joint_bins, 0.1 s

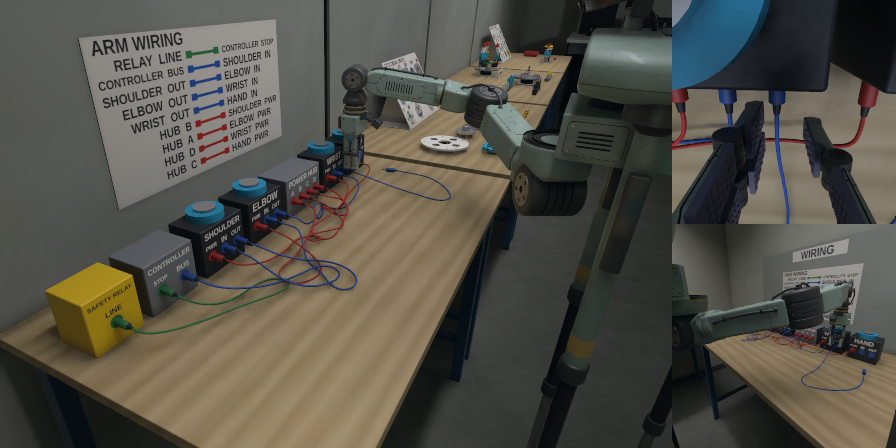R joints 62 103 -86 74 102 -97 12, 777 -239 76, 0 0 -100, 3 -100 0, 30. Torso joints 616. Base. Camera 203 959 547, 42 -78 -46, -88 -47 0

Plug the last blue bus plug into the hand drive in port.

135 129 128 127 129 128 115 65 128 128 128 128
